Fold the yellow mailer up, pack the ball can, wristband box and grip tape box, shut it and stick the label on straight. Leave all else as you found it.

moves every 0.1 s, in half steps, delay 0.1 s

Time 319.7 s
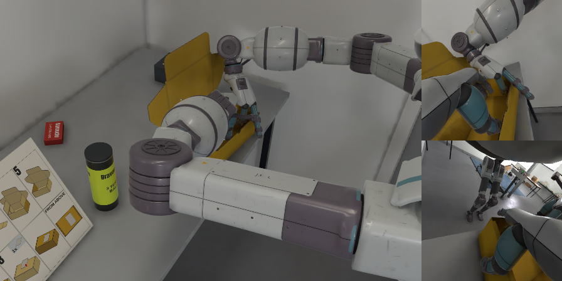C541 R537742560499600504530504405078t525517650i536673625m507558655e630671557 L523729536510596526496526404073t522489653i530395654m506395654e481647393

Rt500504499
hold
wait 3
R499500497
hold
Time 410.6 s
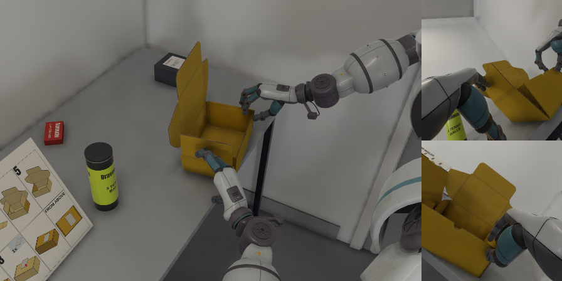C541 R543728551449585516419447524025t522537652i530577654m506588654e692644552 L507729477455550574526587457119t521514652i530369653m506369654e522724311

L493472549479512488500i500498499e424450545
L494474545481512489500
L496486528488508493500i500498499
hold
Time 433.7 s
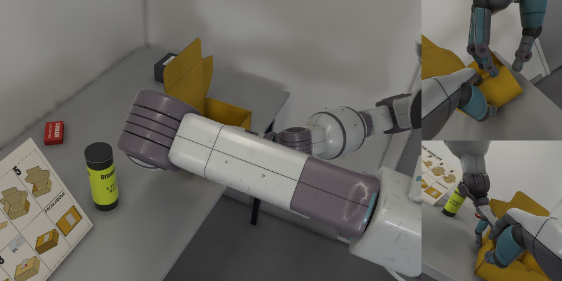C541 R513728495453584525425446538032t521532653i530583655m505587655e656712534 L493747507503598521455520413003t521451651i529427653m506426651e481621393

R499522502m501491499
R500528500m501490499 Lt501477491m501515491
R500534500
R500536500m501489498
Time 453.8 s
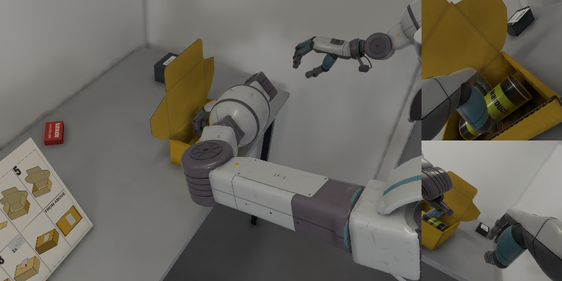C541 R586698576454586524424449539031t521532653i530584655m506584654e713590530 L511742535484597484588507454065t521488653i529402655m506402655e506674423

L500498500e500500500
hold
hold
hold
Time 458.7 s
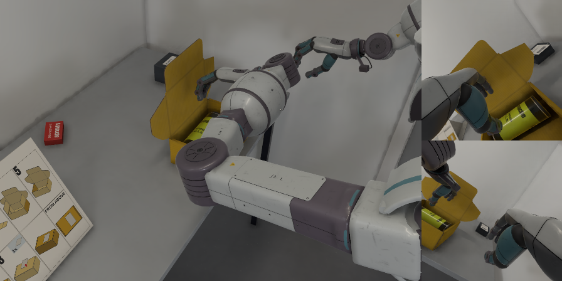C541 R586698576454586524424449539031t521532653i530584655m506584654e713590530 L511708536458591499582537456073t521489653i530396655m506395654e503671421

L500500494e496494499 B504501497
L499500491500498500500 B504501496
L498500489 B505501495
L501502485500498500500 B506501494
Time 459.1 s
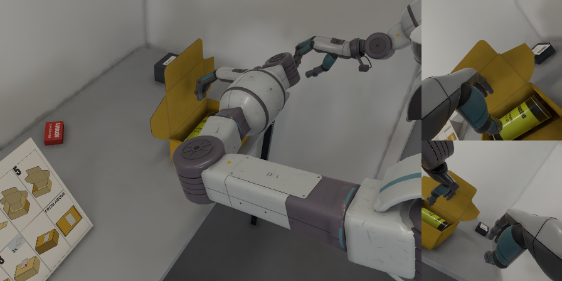C541 R586698577455586524424449540031t521532653i530584655m506584654e713590529 L511707535458591499582537457073t521489653i530396655m506395654e501670423

L499500485500496500500 B507501493
L498502482 B508501493
L499500480500496500500 B508502492
L499500480 B509502491
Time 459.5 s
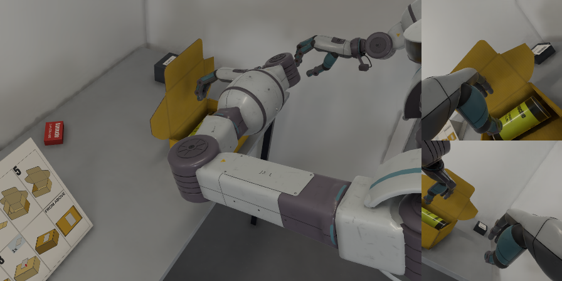C541 R587698579455586525425449541031t521532653i530584655m506584654e713591529 L511708535458591499582537457073t521489653i530396655m506395654e498672424

L501500479499496502500 B510502490
L500500477499496502500 B511502490
L499500478498496499500 B511502490
L498500476498494499500e493498491 B511502489
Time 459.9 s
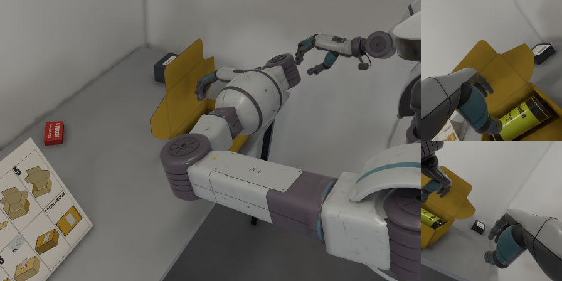C541 R588698581456586526426449543031t521532653i530584655m506584654e713591527 L511708535457590499581538456073t521489653i530396655m506395654e494673427

L499500474500494500500 B512502488
L499500472500494500500 B512502488
L501500473e488486493 B513503488
L501500473498496499500e478444501 B513503488
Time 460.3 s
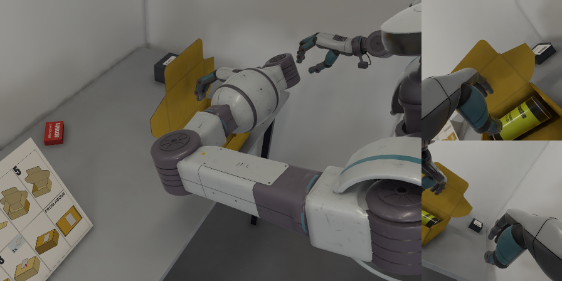C541 R590698584457586528428449546031t521532653i530584655m506584654e713591526 L511708535458591499582538457073t521489653i530396655m506395654e488673431

L498500471498494499500e475420506 B513502487
L498500471500494500500e479422505 B513502487
L502500471498494499500e484432503 B514503487
L502496471498494499500e488436504 B514503487
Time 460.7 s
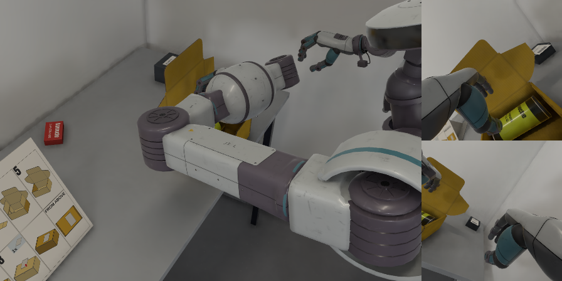C541 R592698587458586529429449549031t521532653i530584655m506584654e712591525 L511708535457590500581538456073t521489653i530396655m506395654e480660438

L498500470499494497500e490442503 B514502487
L498500470499494497500e493448502 B513502487
L501496473498494499500e497450503 B513503487
L502500471498494499500e499456504 B513503487
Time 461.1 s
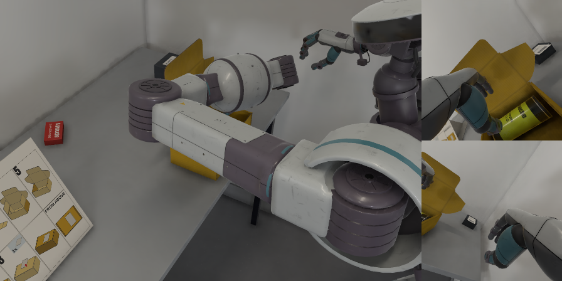C541 R594698590459586531431449551031t521532653i530584655m506584654e712591523 L510708535458591499582538457073t521489653i530396655m506395654e474647446

L502500471498494499500e497458501 B513502487
L499500472498494499500e499462502 B513502488
L501500475500494500500e500464500 B513502488
L501500475e500468500 B512503489
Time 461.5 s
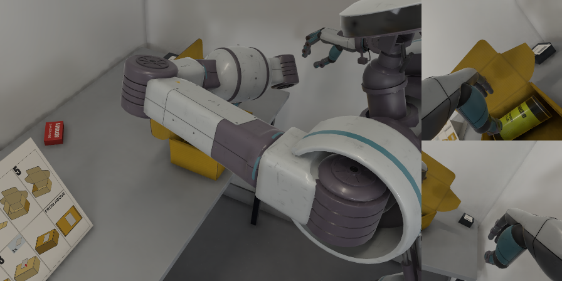C541 R596698593460586533433448554031t521532653i530584655m506584654e711591522 L511708535457590499582538457073t521489653i530396655m506395654e470638455

L500498477498496499500e500468500 B512502489
L501500475498494499500e502474501 B511502489
L500498477e502472501 B510502489
L501500479498496499500e502476501 B510502490
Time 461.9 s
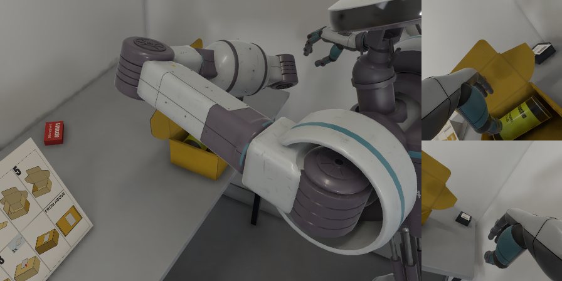C541 R598698596461586534435449556031t521532653i530584655m506584654e711590521 L510708535458591499582538457073t521489653i530396655m506395654e468632462

L501500479498496499500e502480501 B510502491
L498498482500496500500e502480501 B509502492
L498502482500496500500e502484501 B507501493
L499498485 B507501494
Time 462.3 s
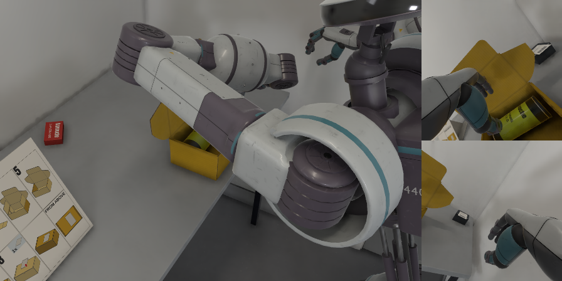C541 R600698598462586535437449558031t521532653i530584655m506584654e710590520 L510708535458591499582538456073t521489653i530396655m506395654e466627467

L502496488500498500500e502486501 B506501494
L502502488 B505501494
L500500489498498499500e504490501 B505501495
L499498491 B504501497
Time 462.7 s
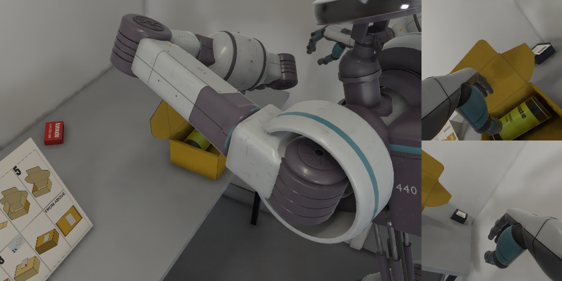C541 R601698600463586536438449559031t521532653i530584655m506584654e710591519 L511708535458591499582538456073t521489653i530396655m506395654e465625471

L500500494500498500500 B503501497
Le503496503
L501498498 B501500499
hold
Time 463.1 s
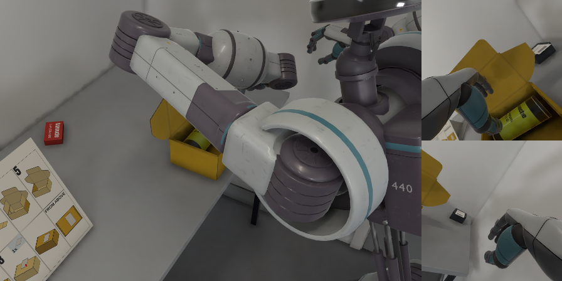C541 R602698600463586536438449560031t521532653i530584655m506584654e710591519 L510708535458591499582538457073t521489653i530396655m506395654e465623473

hold
hold
L481484465496498494500t500501500i500498500m500498500e487446478
L462468429490494488500t500505500i500494500m500495500e478390456
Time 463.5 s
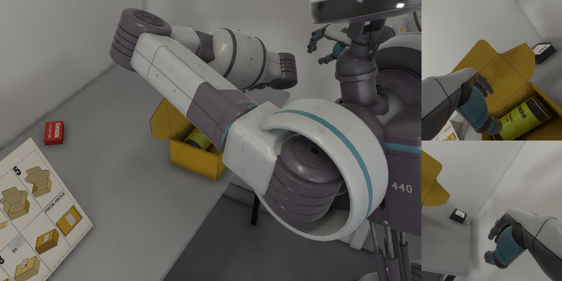C541 R602698600463586536438449560031t521532653i530584655m506584654e710591519 L510707535458591499582538457073t521489653i530396655m506395654e465623473

L455460413488492485500t500508500i500491500m500492500e471372438
L457466412486492484500t500511500i500490500m500490500e459412430
L457466420486492484500t500511500i500489500m500489500
L458476423485492484500t500512500i500489500m500489500
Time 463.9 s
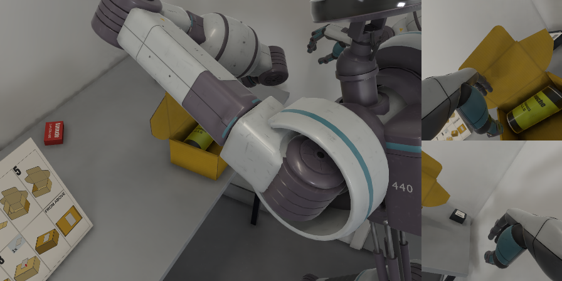C541 R602697600463586536438448559031t521532653i530584655m506584654e710590519 L503700519466594491587527458088t521496653i530387655m506388655e459601462

L453476430485494484500t500511500i500490500m500489500e433498410
L453480430485494484500t500510498i500491498m500489499
L455484430486494484500t500509497i500492497m500490498
L454486432490496488500
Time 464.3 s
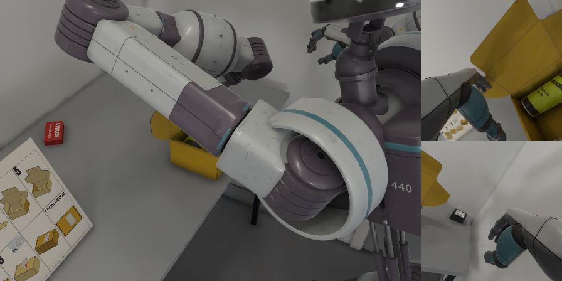C541 R602698600463586536438449560031t521532653i530584655m506584654e710591519 L494696503478596480591512460116t521510653i530374654m505373655e445600443

L444490433492502493500e454490398
L428494434495508496500
L414492443497510497500e457494372
L404488454499510497500
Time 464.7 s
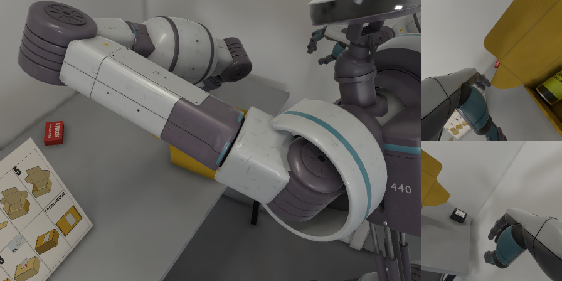C541 R602698600463586536438449560031t521532653i530583655m506584654e710591518 L482694488484595475591504458119t521516650i530368652m505367653e434599421

L400494470499508497500e473500380
L405502487498510495500
L416496510499514497500
L427500525501518498500e492510446
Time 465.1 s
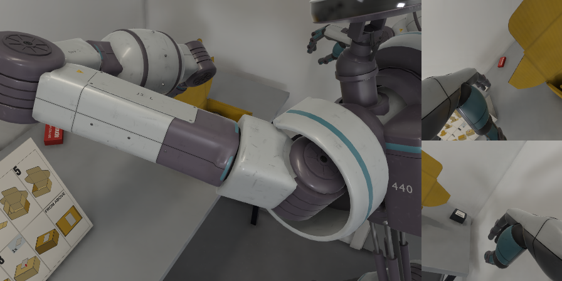C541 R602698600463586536438448559031t521532653i530584655m506584654e710591519 L461693482485596475587500451119t521517650i530368652m505367653e428600395

L431504537503522497500
L429508542505524498500e495514462
L425518543505524498500
L422522544506526496500e493526472
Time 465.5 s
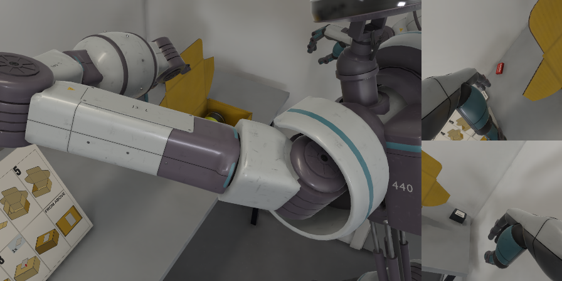C541 R602698600463586536438449560031t521532653i530584655m506584654e710591519 L446693489484596477579499438119t521517650i530368652m505367653e427602386

L421522548508526496500
L422528550508526496500e494524487
L424534551506526496500
L422528550505526498500
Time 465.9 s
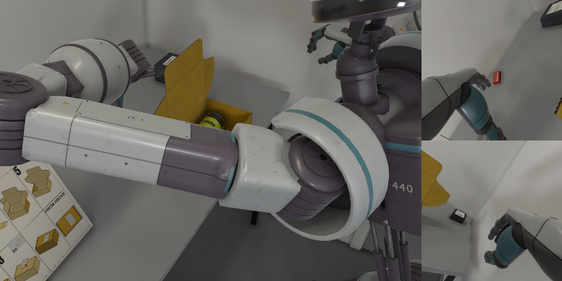C541 R602698600463586536438449560031t521532653i530584655m506584654e710591519 L429698499483597483566498425119t521517650i530368652m505367653e426607382

L421528548507526498500e495524507
L423530547508524496500
L427530548506522496500
L431532549503520497500e497522533
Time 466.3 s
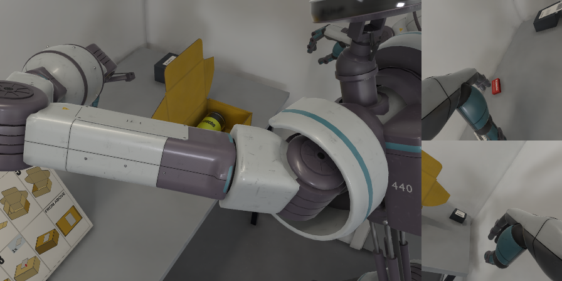C541 R602698600463586536438449560031t521532653i530584655m506584654e710590519 L412704509483598489550499414119t521517650i530368652m505367653e425612383

L434534553503518497500
L438534558503516497500e500524553
L441534562505514498500
L444538565505514498500
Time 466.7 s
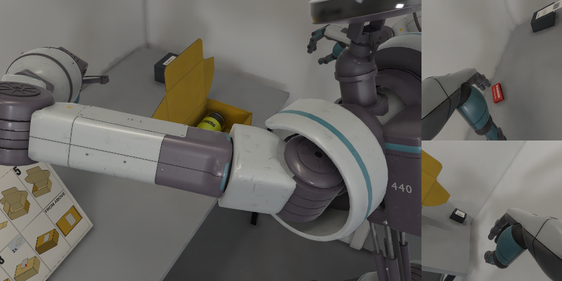C541 R602698600463586536438449560031t521532653i530584655m506584654e710590519 L397711520484598492538498407119t521517650i530368652m505367653e424617393

L447548564503516497500e504544570
L449544569503516499500
L453544572503514499500
L458544568503514497500
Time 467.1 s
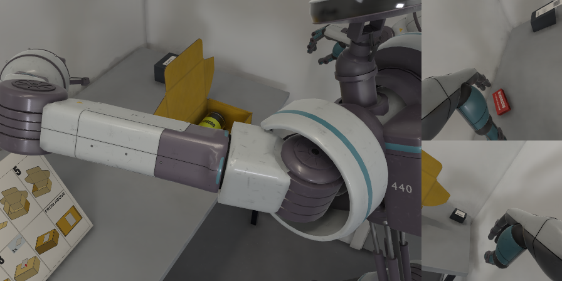C541 R602698600464586536438449560031t521532653i530584655m506584654e710590519 L385720533486599495527499404119t521517650i530368652m505367653e425626407

L475532544
hold
hold
hold
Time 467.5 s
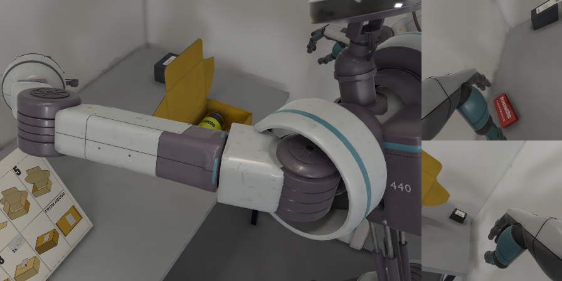C541 R602698601464586536438449560031t521532653i530584655m506584654e710590519 L379726543487599497521499402119t521517650i530368652m505367653e427636417

hold
hold
L501504504
L501502504
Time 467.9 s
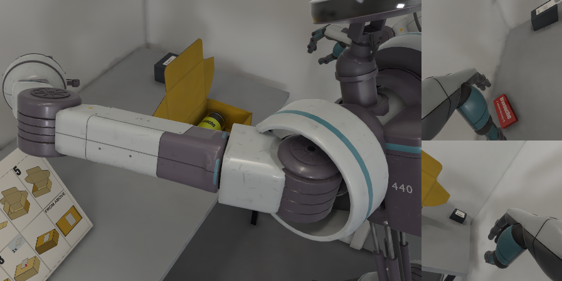C541 R602698600463586536438449560031t521532653i530584655m506584654e710591519 L379726543487599497521500402119t521517650i530368652m505367653e427636417

hold
hold
hold
hold
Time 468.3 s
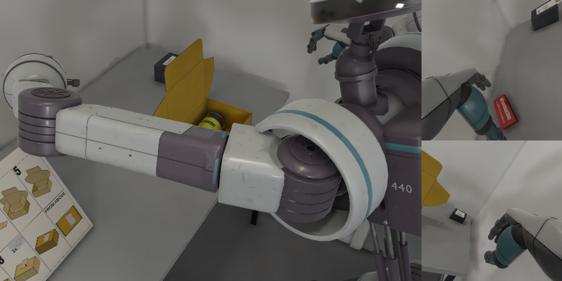C541 R602698600463586536438449560031t521532653i530584655m506584654e710591519 L380726543487599497521500402119t521517650i530368652m505367653e428637418

Le502484507
Le505466517
Le509456522
L500500500e510454525
